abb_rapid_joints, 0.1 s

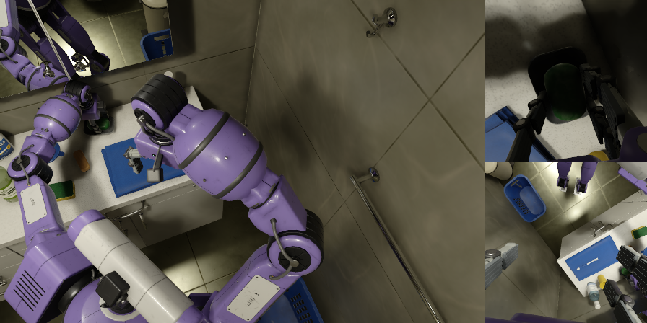R joints 164 55 -78 85 -36 115 -100, 338 -4 636, 0 0 -100, 0 100 0, 128. L joints 66 70 -37 52 75 -79 -68, 650 564 50, 12 6 -99, 88 46 14, 52. Torso joints 477. Camera 42 -230 1368, 46 12 -88, 38 -92 7
T_ROB_R: MoveAbsJ [164.4,55.1,-78.3,85.0,-35.9,115.3,-99.7], vmax, fine, tool0;
T_ROB_R: g_MoveTo 127.9;
T_ROB_L: MoveAbsJ [65.7,69.7,-37.2,52.3,74.5,-79.4,-67.8], vmax, fine, tool0;
T_ROB_L: g_MoveTo 52.5;
Set_torso [476.8];

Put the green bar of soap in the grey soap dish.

T_ROB_R: MoveAbsJ [164.4,55.2,-78.3,85.1,-35.9,115.3,-99.7], vmax, fine, tool0;
T_ROB_R: g_MoveTo 128.0;
T_ROB_L: MoveAbsJ [68.2,67.5,-38.1,46.8,74.7,-81.5,-71.5], vmax, fine, tool0;
T_ROB_L: g_MoveTo 45.6;
